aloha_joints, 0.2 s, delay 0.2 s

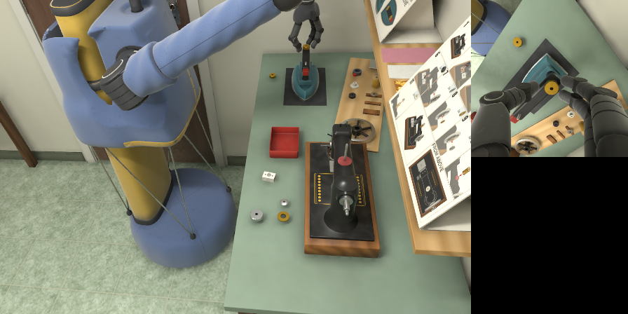R joints 119 -6 -97 95 -78 28 148, 590 293 936, 0 0 -100, 72 70 0, 38, tips 0 -31 176, 15 30 178, -15 29 178. Torso joints 480. Base. Camera 702 -1211 1801, -21 68 -70, 97 21 -9
[2.079, -0.108, -1.688, 1.657, -1.353, 0.485, 2.586, 0.25, 0.000, -0.031, 0.176, 0.015, 0.030, 0.178, -0.015, 0.029, 0.178, 0.480, 0.000, 0.000, 0.000]

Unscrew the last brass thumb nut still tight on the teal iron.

[2.078, -0.107, -1.689, 1.657, -1.352, 0.484, 2.582, 0.18, 0.000, -0.024, 0.176, 0.015, 0.022, 0.178, -0.015, 0.021, 0.178, 0.480, 0.000, 0.000, 0.000]
